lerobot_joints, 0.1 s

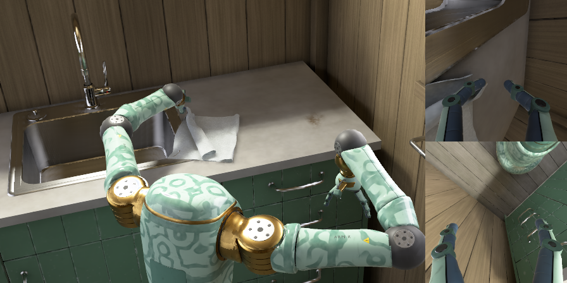R joints 111 77 -75 125 109 -110 -37, 302 -257 987, 0 0 -100, 0 100 0, 83, tips 0 -50 96, 0 49 97. L joints 111 50 -110 59 -114 42 45, 629 404 963, 75 30 -59, 55 20 81, 20, tips 0 14 96, 0 -17 97. Torso joints 274. Camera -764 -604 1856, 71 47 -52, 51 -86 -7
{"right_j1.pos": 110.6, "right_j2.pos": 76.6, "right_j3.pos": -74.8, "right_j4.pos": 125.4, "right_j5.pos": 109.3, "right_j6.pos": -110.5, "right_j7.pos": -37.3, "right_grip.pos": 100, "right_thumb_x.pos": 0.0, "right_thumb_y.pos": -49.5, "right_thumb_z.pos": 96.4, "right_index_x.pos": 0.0, "right_index_y.pos": 49.0, "right_index_z.pos": 96.9, "left_j1.pos": 111.4, "left_j2.pos": 49.8, "left_j3.pos": -109.9, "left_j4.pos": 59.0, "left_j5.pos": -113.5, "left_j6.pos": 41.9, "left_j7.pos": 45.4, "left_grip.pos": 24, "left_thumb_x.pos": 0.0, "left_thumb_y.pos": 13.9, "left_thumb_z.pos": 96.5, "left_index_x.pos": 0.0, "left_index_y.pos": -16.8, "left_index_z.pos": 97.2, "t1.pos": 273.7}

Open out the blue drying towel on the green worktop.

{"right_j1.pos": 110.6, "right_j2.pos": 76.6, "right_j3.pos": -74.8, "right_j4.pos": 125.4, "right_j5.pos": 109.3, "right_j6.pos": -110.5, "right_j7.pos": -37.3, "right_grip.pos": 100, "right_thumb_x.pos": 0.0, "right_thumb_y.pos": -49.5, "right_thumb_z.pos": 96.5, "right_index_x.pos": 0.0, "right_index_y.pos": 49.0, "right_index_z.pos": 96.9, "left_j1.pos": 115.3, "left_j2.pos": 51.4, "left_j3.pos": -110.3, "left_j4.pos": 64.2, "left_j5.pos": -114.1, "left_j6.pos": 46.5, "left_j7.pos": 41.9, "left_grip.pos": 20, "left_thumb_x.pos": 0.0, "left_thumb_y.pos": 13.8, "left_thumb_z.pos": 96.5, "left_index_x.pos": 0.0, "left_index_y.pos": -14.5, "left_index_z.pos": 97.2, "t1.pos": 273.7}
